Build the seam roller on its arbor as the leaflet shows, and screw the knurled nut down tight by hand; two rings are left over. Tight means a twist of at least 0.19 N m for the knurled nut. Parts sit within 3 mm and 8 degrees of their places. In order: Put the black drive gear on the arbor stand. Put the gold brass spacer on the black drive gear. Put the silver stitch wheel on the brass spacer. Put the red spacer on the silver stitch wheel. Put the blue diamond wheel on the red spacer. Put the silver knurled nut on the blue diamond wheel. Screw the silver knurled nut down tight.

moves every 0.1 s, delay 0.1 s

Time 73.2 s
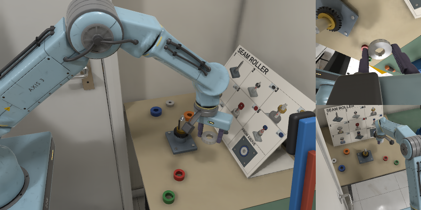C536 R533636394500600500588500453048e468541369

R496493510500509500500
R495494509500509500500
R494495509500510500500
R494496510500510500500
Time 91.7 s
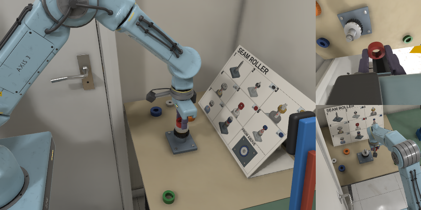C536 R517632407500600500526500404034e456532382

R502501514500501500500
R501501513
R502499512
R502499513
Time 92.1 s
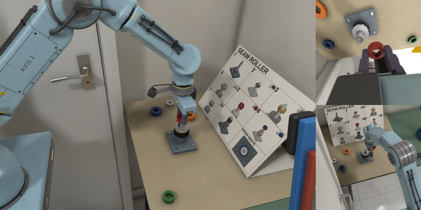C536 R518632412500600500525500403034e456534386

R502500513500501500500
R501501513
R501501512
R501502511
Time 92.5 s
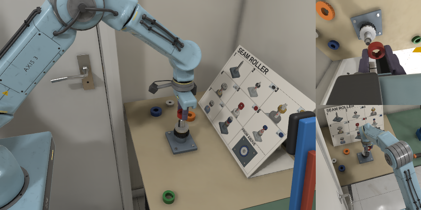C536 R518632418500600500524500403034e457536389

R501502508
R501502506
R501501504
R500501503
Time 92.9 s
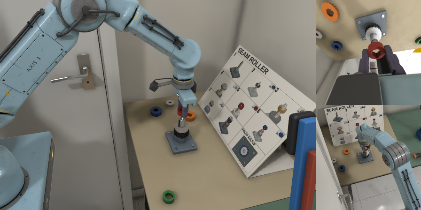C536 R519633422500600500524500403034e457538391

R500501501
hold
hold
hold
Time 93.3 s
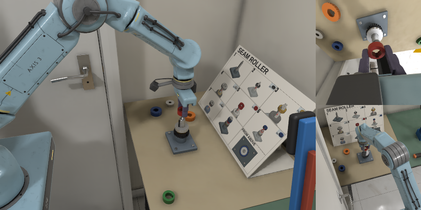C536 R519633422500600500524500403034e457538391

R500500499
R500502498
R500504498
R501506499
R501507499
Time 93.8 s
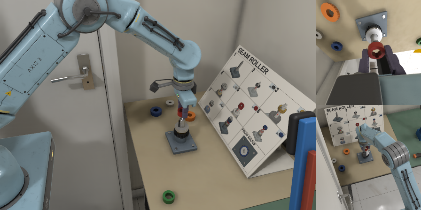C536 R519634422500600500524500403034e458539391

R501507499
R500505499
R500504500
R499504500
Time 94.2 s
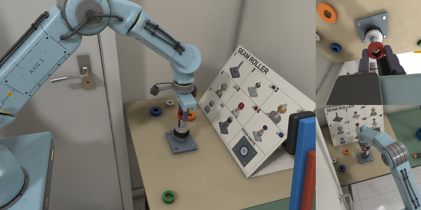C536 R519637421500600500524500403034e459540392

R500503500
hold
hold
hold
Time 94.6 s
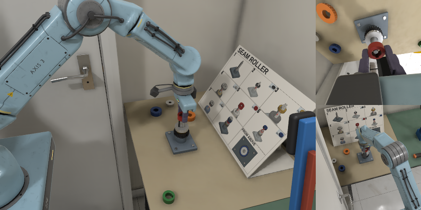C536 R519638421500600500524500403034e459540392

hold
R499500500
R499501500
R500501500
R500502500
R500502500
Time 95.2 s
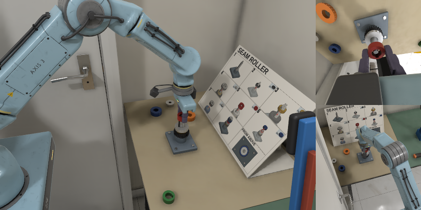C536 R519639421500600500524500403034e459541392

R500503500
R500503500
R500503500
hold
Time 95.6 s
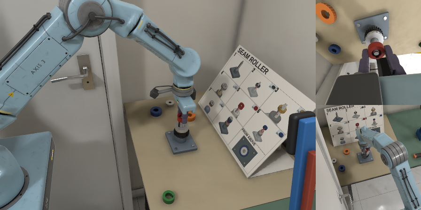C536 R519640422500600500525500403034e460541392

R500502500
R500502500
R500503500
R499504500
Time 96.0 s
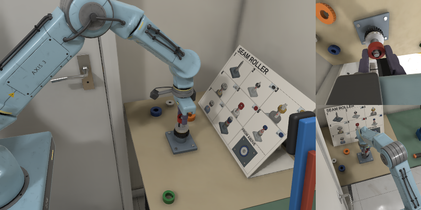C536 R519641422500600500524500403034e460542392

R499505500
R499505500
R499506500
R499506500
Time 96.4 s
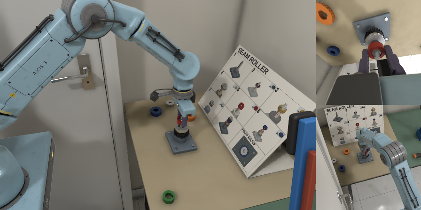C536 R519643422500600500525500403034e461543393

R499505499
R499505499
R499506499
R499506499
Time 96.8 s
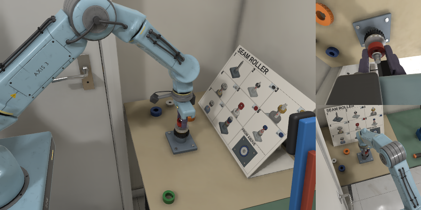C536 R519645422500600500525500403034e461544393

R500505499
R500504499
R500503500
R500502500
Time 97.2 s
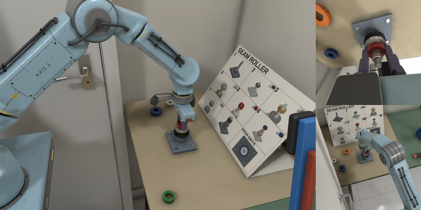C536 R519647422500600500524500403034e462545393

R500503500
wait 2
R500502500500500500515
R500501500500500500526
hold
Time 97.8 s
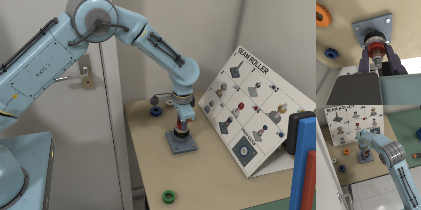C536 R519647422500600500524500403046e462545393

hold
hold
hold
R500499501
R499498502
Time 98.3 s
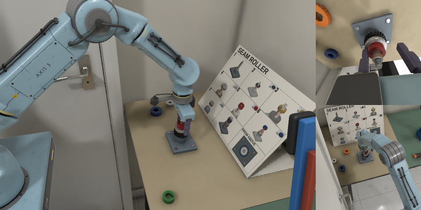C536 R519647422500600500524500403060e462545393

R499498503
R499498502
R499498501
hold
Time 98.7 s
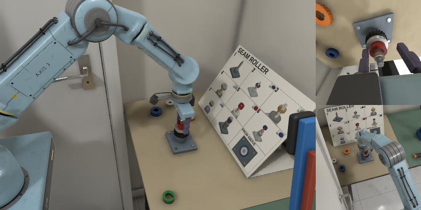C536 R519646423500600500524500403060e462544394

hold
hold
R500497500
R500493500
R500489500
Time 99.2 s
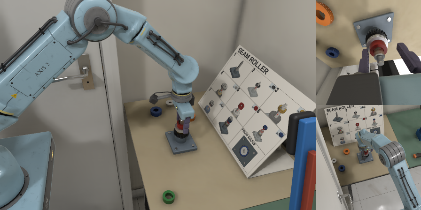C536 R519645423500600500524500403060e461543393

R500486500
R499483501
R499480504
R498480507
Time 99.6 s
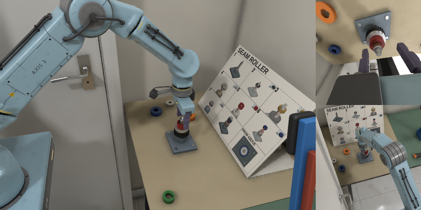C536 R518640423500600500524500403060e459541393

R497483510
R495490513
R492496515500501500500
R490499518
